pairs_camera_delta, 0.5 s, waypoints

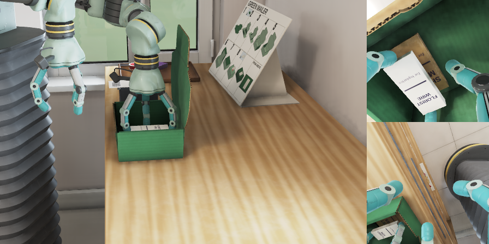R -258 -41 1294, 0 94 35, -69 -25 68, 74, tips 0 -45 147, 39 23 146, -39 22 147. L -89 7 1483, 0 94 34, -14 -33 93, 86, tips 0 36 153, 50 -23 147, -56 -27 148. Base. Camera 1355, 0 -94 -34

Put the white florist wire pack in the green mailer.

R: position x=+0 y=+0 z=+0 rotation rx=-0.1 ry=+0.0 rz=+0.0 grip=-1 thumb thumb_x=+0 thumb_y=+0 thumb_z=+0 index index_x=+0 index_y=+0 index_z=+0 middle middle_x=-1 middle_y=+0 middle_z=+0 | L: position x=+0 y=+9 z=+5 rotation rx=-0.1 ry=+0.0 rz=-0.1 grip=-15 thumb thumb_x=+0 thumb_y=+1 thumb_z=+0 index index_x=-9 index_y=+2 index_z=+0 middle middle_x=+10 middle_y=+2 middle_z=+1 | base forward=+0 left=+1 turn_left=+0.0
